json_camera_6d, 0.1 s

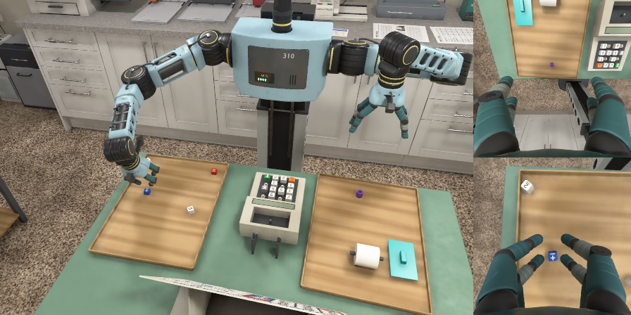R -300 67 1231, 11 41 91, 98 9 -16, 26, tips 19 -21 131, 19 21 131, -19 21 131, -19 -21 131. L 380 -82 998, 4 75 66, -97 -13 20, 112, tips 19 66 131, 19 -66 131, -19 -66 131, -19 66 131. Base. Camera 909, -4 -75 -66
{"right": {"position": [-0.300, 0.067, 1.231], "rotation": [0.144, -0.909, 0.390, 0.983, 0.087, -0.160], "gripper": 0.026, "thumb": [0.019, -0.021, 0.131], "index": [0.019, 0.021, 0.131], "middle": [-0.019, 0.021, 0.131], "ring": [-0.019, -0.021, 0.131]}, "left": {"position": [0.380, -0.082, 0.998], "rotation": [-0.240, 0.646, -0.725, -0.970, -0.131, 0.204], "gripper": 0.112, "thumb": [0.019, 0.066, 0.131], "index": [0.019, -0.066, 0.131], "middle": [-0.019, -0.066, 0.131], "ring": [-0.019, 0.066, 0.131]}, "base": [0.000, 0.000, 0.000]}

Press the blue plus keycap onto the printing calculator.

{"right": {"position": [-0.302, 0.069, 1.233], "rotation": [0.139, -0.908, 0.394, 0.985, 0.086, -0.150], "gripper": 0.025, "thumb": [0.019, -0.021, 0.131], "index": [0.019, 0.021, 0.131], "middle": [-0.019, 0.021, 0.131], "ring": [-0.019, -0.021, 0.131]}, "left": {"position": [0.380, -0.082, 0.998], "rotation": [-0.240, 0.647, -0.724, -0.970, -0.131, 0.204], "gripper": 0.112, "thumb": [0.019, 0.066, 0.131], "index": [0.019, -0.066, 0.131], "middle": [-0.019, -0.066, 0.131], "ring": [-0.019, 0.066, 0.131]}, "base": [0.000, 0.000, 0.000]}
